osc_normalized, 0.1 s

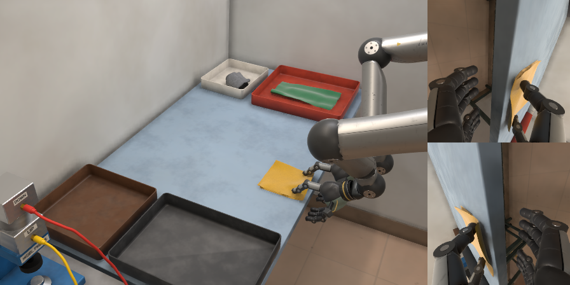R 483 -50 -22, 77 3 -64, -64 0 -77, 76, tips 0 -48 145, 23 45 147, 0 45 147, -23 45 147. L 484 54 -21, 77 -4 -64, 64 0 77, 76, tips 0 48 145, 23 -45 146, 0 -45 146, -23 -45 147. Base. Camera 246 1126 933, 39 -73 -56, -88 -47 0

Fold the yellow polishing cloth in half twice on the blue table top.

[-0.013, 0.000, 0.000, 0.000, 0.000, 0.000, 0.05, 0.000, 0.000, 0.000, 0.000, 0.000, 0.000, 0.000, 0.000, 0.000, 0.000, 0.000, 0.000, -0.014, -0.002, -0.004, 0.000, 0.000, 0.000, 0.03, 0.000, 0.000, 0.000, 0.000, 0.000, 0.000, 0.000, 0.000, 0.000, 0.000, 0.000, 0.000, 0.000, 0.000, 0.000]
